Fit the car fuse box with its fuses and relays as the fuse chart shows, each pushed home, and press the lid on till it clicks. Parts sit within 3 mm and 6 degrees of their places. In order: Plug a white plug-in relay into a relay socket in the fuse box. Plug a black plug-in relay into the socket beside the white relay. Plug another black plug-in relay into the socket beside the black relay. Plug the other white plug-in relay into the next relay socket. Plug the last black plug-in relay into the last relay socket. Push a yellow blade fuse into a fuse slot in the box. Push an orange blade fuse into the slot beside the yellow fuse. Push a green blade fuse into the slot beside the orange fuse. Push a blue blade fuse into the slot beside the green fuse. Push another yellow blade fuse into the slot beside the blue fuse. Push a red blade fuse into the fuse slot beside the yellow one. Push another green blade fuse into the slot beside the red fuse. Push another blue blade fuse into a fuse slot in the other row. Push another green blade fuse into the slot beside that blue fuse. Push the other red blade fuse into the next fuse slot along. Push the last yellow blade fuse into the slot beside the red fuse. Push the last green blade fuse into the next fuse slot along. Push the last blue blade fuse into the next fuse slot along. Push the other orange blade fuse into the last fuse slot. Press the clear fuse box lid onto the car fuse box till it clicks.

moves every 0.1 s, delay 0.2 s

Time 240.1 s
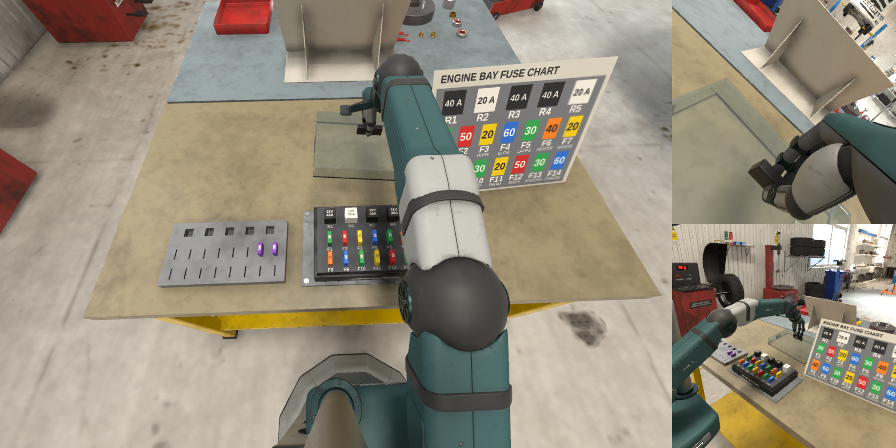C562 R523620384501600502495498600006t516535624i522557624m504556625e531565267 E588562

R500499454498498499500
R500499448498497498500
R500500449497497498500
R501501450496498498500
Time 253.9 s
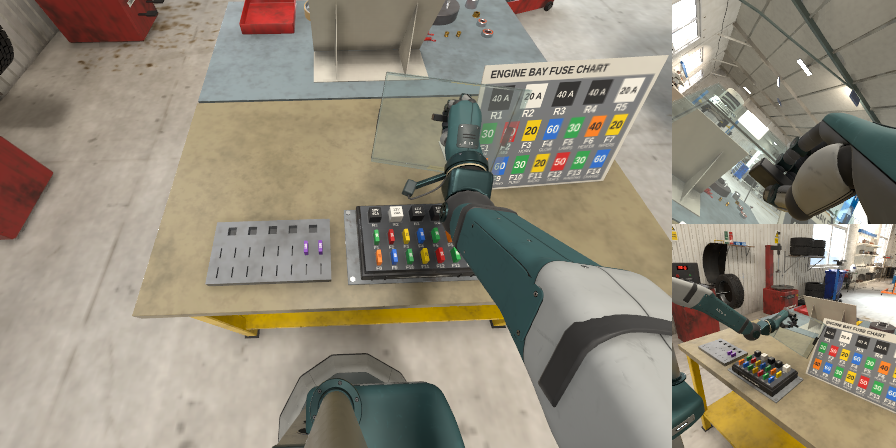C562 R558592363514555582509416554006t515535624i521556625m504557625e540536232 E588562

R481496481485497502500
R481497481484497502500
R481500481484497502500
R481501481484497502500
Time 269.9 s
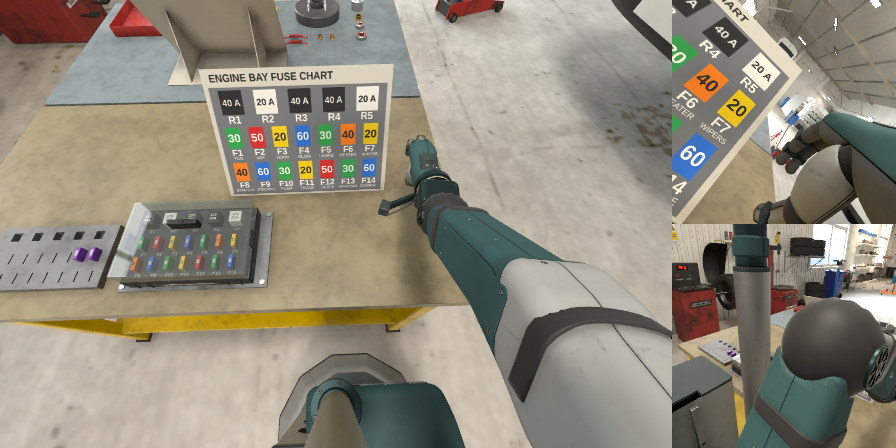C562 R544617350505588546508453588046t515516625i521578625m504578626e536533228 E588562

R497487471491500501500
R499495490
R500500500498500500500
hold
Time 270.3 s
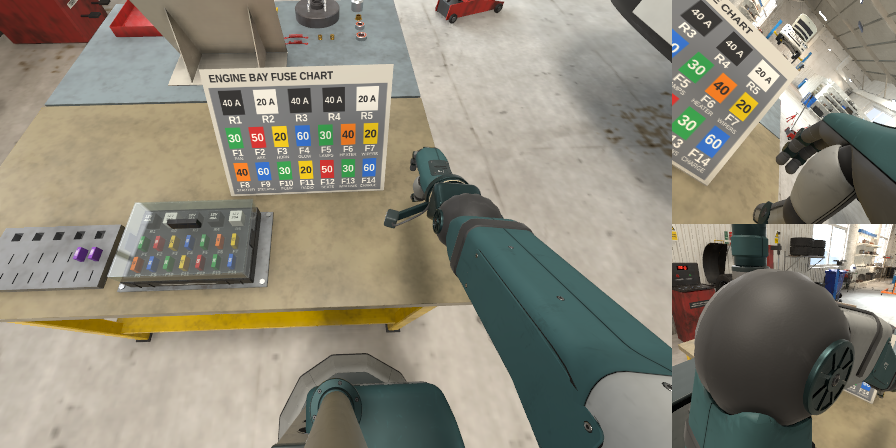C562 R543611338504594535509465593046t515516625i521578625m504578626e535529215 E588562

hold
hold
hold
hold
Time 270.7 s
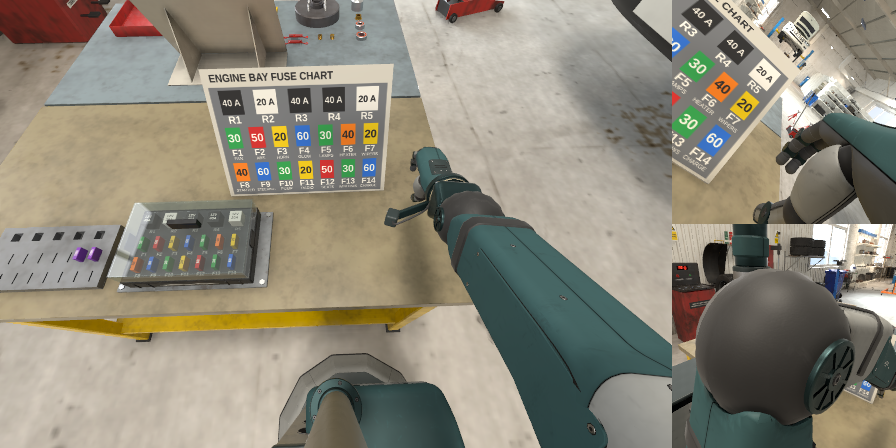C562 R543611338503594534509466593046t515516625i521578625m504578626e535529215 E588562

hold
hold
hold
hold
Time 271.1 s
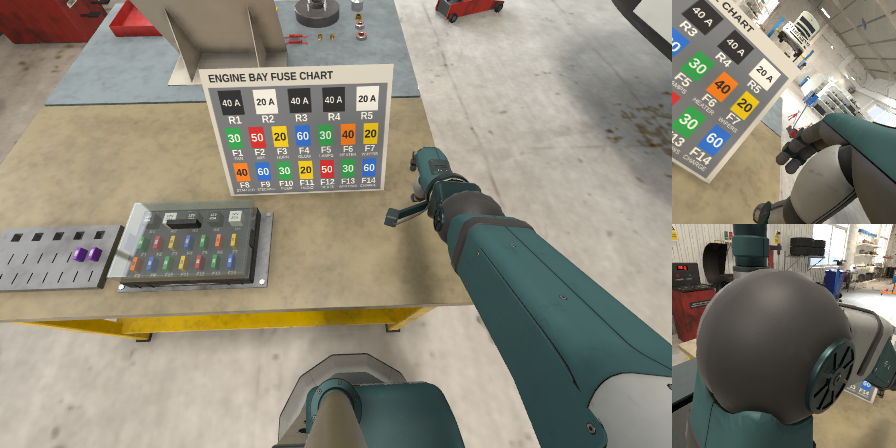C562 R543611338503594534509466594046t515516625i521578625m504578626e535529215 E588562

hold
hold
hold
hold
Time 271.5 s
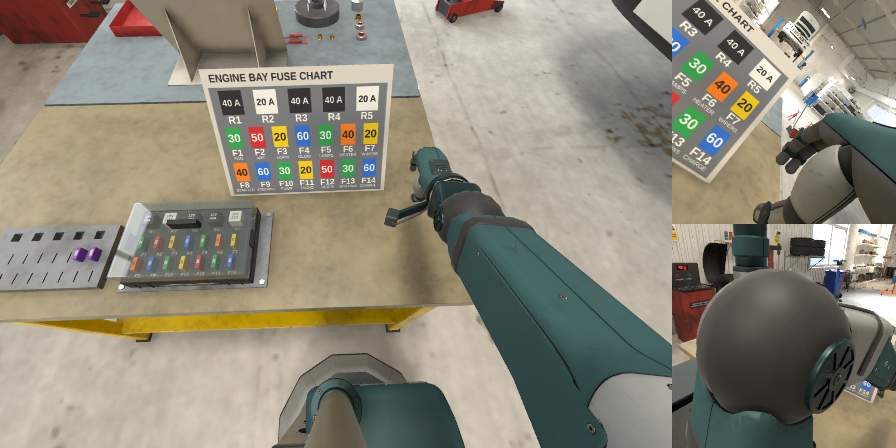C562 R543611338503594534509466594046t515516625i521578625m504578626e535529215 E588562

done
